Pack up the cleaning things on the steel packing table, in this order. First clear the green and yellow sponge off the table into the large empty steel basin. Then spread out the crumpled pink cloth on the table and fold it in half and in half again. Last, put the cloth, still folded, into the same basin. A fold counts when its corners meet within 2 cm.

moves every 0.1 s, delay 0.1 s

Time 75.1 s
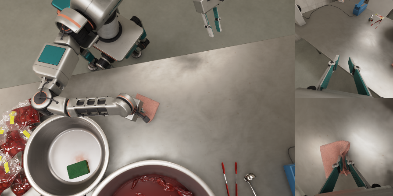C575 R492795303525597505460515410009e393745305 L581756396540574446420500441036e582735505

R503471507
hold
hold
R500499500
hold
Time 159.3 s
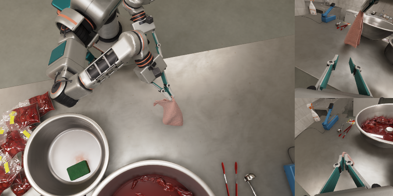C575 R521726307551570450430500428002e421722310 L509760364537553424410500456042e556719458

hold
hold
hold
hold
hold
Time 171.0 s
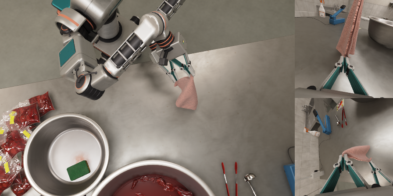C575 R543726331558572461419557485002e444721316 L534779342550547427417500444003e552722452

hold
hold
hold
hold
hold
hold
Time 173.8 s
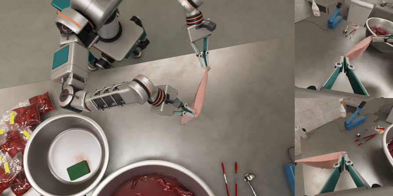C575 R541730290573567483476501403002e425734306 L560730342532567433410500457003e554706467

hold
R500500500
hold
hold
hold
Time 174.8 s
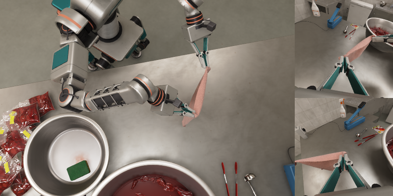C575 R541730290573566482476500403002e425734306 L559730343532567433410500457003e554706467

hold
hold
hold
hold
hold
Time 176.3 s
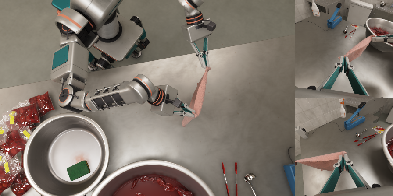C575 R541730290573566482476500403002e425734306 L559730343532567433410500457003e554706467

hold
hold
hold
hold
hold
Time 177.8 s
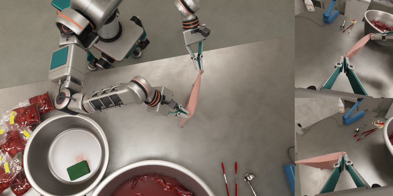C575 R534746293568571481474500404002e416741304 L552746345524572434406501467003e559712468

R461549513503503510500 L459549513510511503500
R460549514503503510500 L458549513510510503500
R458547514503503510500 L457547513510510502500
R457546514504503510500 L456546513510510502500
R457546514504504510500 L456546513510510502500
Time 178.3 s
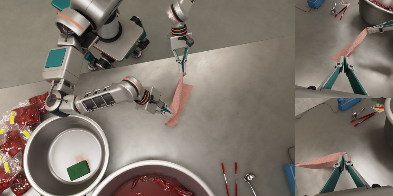C575 R520763298559578481470500405002e403747304 L537763349514579441402501479002e560717466

R458546514504504510500 L457546513509510502500
R458545514503504509500 L457545513508510502500
R458542514502504508500 L457542514507510502500
R458540515502504506500 L456540514506509502500
R458538514502504505500 L457538514505509501500
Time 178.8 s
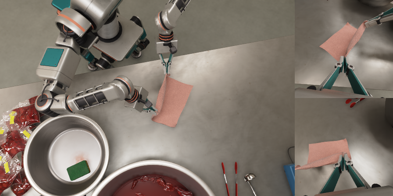C575 R503780303549585482465500406002e390751305 L520780355505586449400501492002e559722461

R460536514502505504500 L459536513504508501500
R462534513501505503500 L461534512503507500500
R467530511501504503500 L467530511502506500500
R473526508501503502514 L474525509502505500513
R481516503 L486516506
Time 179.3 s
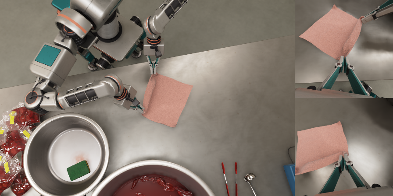C575 R489794308544588480459500409002e377754310 L505794359500588452400501501002e558726456

R488508497501501501530 L497507503501502501529
R493501493 L506500501
R495498491500500500514 L510498500500501500509
R496497492 L510497500500500500500
R495496494 L507497502
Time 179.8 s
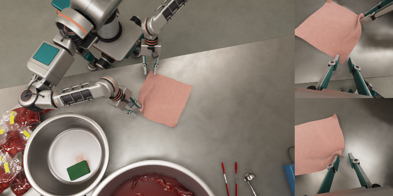C575 R484796307543588480458500409040e373755312 L505796361498588453400500504040e559728456

R486492501 L505492513
R477489508 L503488525
R477489509 L502489524
R485493507 L500492517
R494498503500500501500
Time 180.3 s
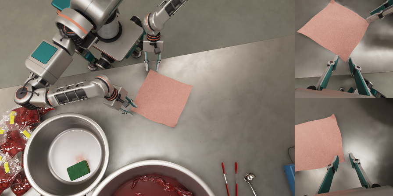C575 R478793308544588480458500409040e367754315 L507793367499588453400500504040e562725462

hold
hold
hold
hold
hold
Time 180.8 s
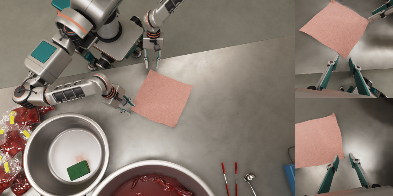C575 R477793309543588480458500409040e367754315 L506792368498588453400500504040e562725462

R500500499
L500500500
hold
R500500500
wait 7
Re500500500
Re500500500
Re500500500
Re499500500
Re499500500
Re499500500
Re499500500
Re495479504
Re493470506
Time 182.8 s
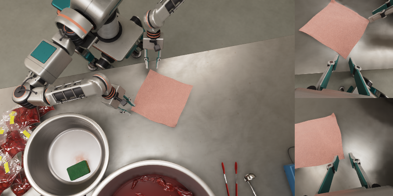C575 R477793308543588480458500409040e367754315 L506793368498588453400500504040e562725462

Re493460508 Le499496501
Re493448510
R503495502499499500500e495444510
R505496504e499445508
R508497505e503452505
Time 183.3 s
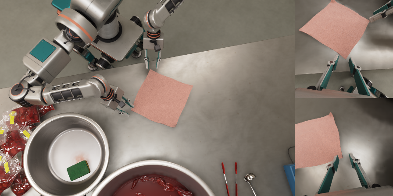C575 R475793307543588480455502411040e363749317 L506793368498588453400500504040e561724462

hold
hold
hold
hold
hold
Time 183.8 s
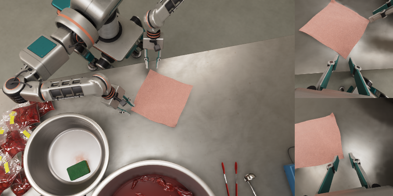C575 R477793308543588480458500409040e365739318 L507793368498588453400500504040e561724462

Re501508498
Re500518496
Re504529493
Re504531493
Re505526494
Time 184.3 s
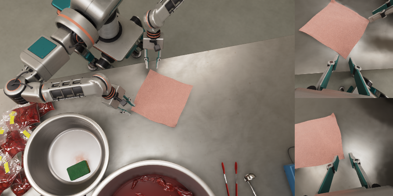C575 R477793308543588480458500409040e365746316 L507793368498588453400500504040e562724462

Re504521495 Le500500500
hold
Re503512497
hold
hold
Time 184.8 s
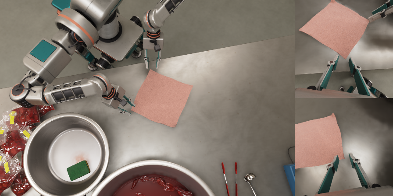C575 R477793308543588480458500409040e366752315 L507793368498588453400500504040e562724462

hold
Re501505499 Le500501500
hold
hold
hold
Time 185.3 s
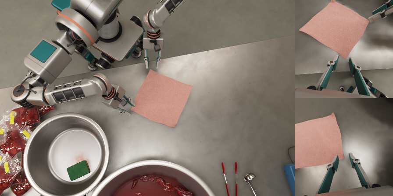C575 R477793308543588480458500409040e367753315 L506793368498588453400500504040e562724462

hold
hold
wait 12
Re501501500
hold
hold
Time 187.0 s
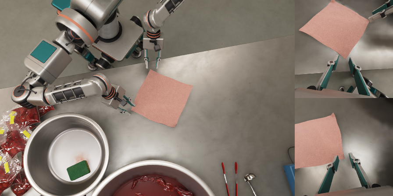C575 R477793308543588480458500409040e367753315 L506793368498588453400500504040e562724462

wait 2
Re501500500
Re501500500
Re501500500
Re501500500
Re501500499
Re501500500
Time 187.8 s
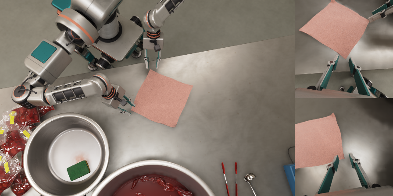C575 R477793308543588480458500409040e367753315 L506793368498588453400500504040e562724462

Re501500499
Re500500500
Re500500500
Re500500500
Re501500500
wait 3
R500500500
R500499500
R501499499500499500500
R502498499
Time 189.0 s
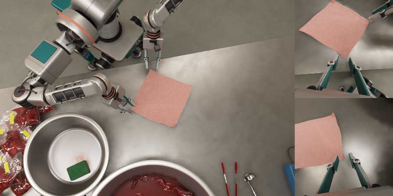C575 R477793308543588480458500409040e367753315 L506793368498588453400500504040e562724462

R503497499501498500500
R504496499501497500500
R504496498501497500500
R505495498501497499500
R505495499501496499500
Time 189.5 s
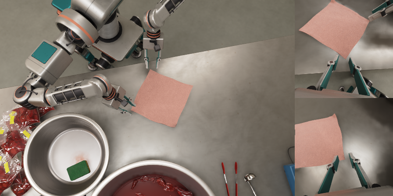C575 R478791308544588482461501408040e369755314 L506793368498588453400500504040e562724462

R506494499501496500500e505501497 Le501500500
R507493499501495500500e507502495
R507492498500495500500e508501495
R508491498500494500500e509500494
R507491498500494500500e508498495
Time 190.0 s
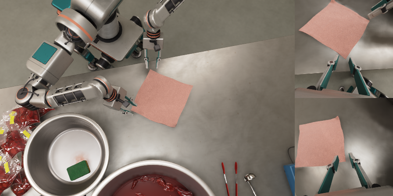C575 R481789307545588486466502406040e371755313 L506793368498588453400500504040e562725462

R507489498500494500500e508496495
R506489498499495501500e508495495
R506489498499495501500e508494496
R505490498499495501500e507494496
R505489498499495501500e506493497
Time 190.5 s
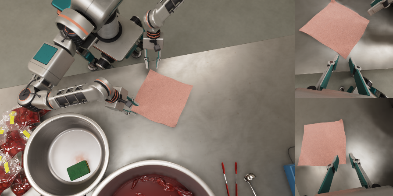C575 R483785307545588489473501404040e374754311 L507793368498588453400500504040e562724462

R504490497499496500500e504493498
R503490497499496500500e504493498
R502491498499497501500e503494498
R502492498499497501500e503495498
R502494499e503495498
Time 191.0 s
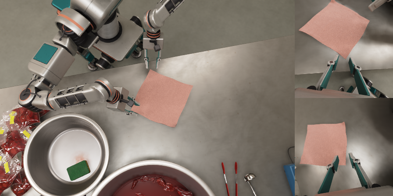C575 R485781306545589490479500402040e376751310 L507793367498588453400500504040e562724462

R501495499e501496499
R500496499499499500500e500497500
R500498499
hold
hold
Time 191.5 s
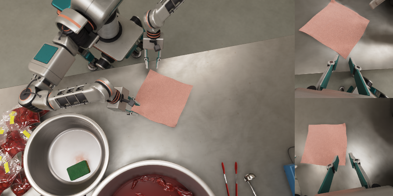C575 R485779305545589490481499402040e376750310 L506793368498588453400500504040e562724462

hold
R507496497500495501500 L510481504500502500500
R514494494499488502500 L522464506500504500500
R529496489498476503500 L537463498499507500500
R540503486498466505500 L547478486499509500500
R549510481497459506500e556481486 L553495474499511501500
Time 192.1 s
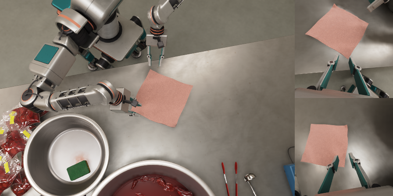C575 R490778303544590496495497400040e384747308 L513784368497588453400501508040e565722468

R553513479497455506497e567481487 L557504468499512501497
R554512479496454506500 L557506467499513500500
R553511480496454505500 L557506467498513500500
R553513479496454506500 L556507466498513500500
R552514479497454506500 L556508466498512500500
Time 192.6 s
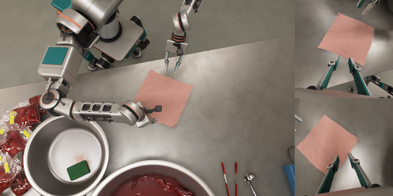C575 R510783295532593516553497415037e413740304 L534785356488588453403500525037e568732466

R549513480497457505500 L552507469498511500500
R545511482497461505500 L547506472498510499500
R536509485496468503500 L539505477498509499500
R525505491497478502500 L526504484
hold
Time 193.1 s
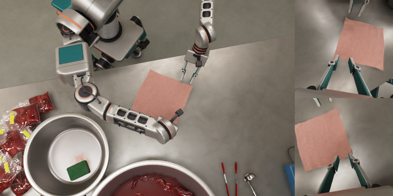C575 R527787288513596526589500454037e447736312 L553787344480587454408499538037e564739458

hold
R501500499
hold
hold
L500500500
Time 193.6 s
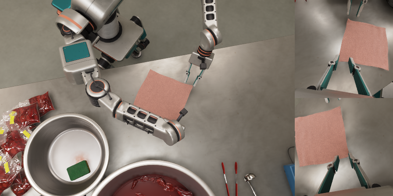C575 R529788287511596526592500460037e450735313 L555788343480587454408500540037e564739457

R502504501 L501504498
R509516504 L505516491500499500500
R514529506500499500500 L507529487
R513534505 L506534488
R507529503 L503529493
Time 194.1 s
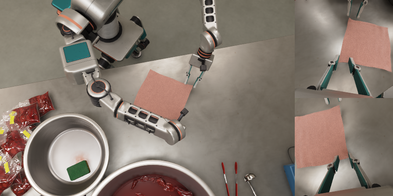C575 R532793288511596526592500460037e452739313 L557793341480587454408500539037e562743454

R501517503 L499517499
R496508503500500500487 L496508502500500500487
R494505503500500500500 L494505503500500500500
R493505502500500500477 L493505503500500500476
R492504502 L492505503
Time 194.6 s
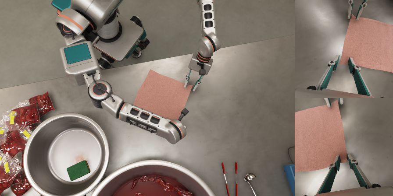C575 R532798290511596525592500461020e450741312 L556798340480586454408500539026e563745455

R493503502500500500494 L494505502500500500493
R495504501500500500494 L495505502501500500494
L497505501
R499505499
L499506500
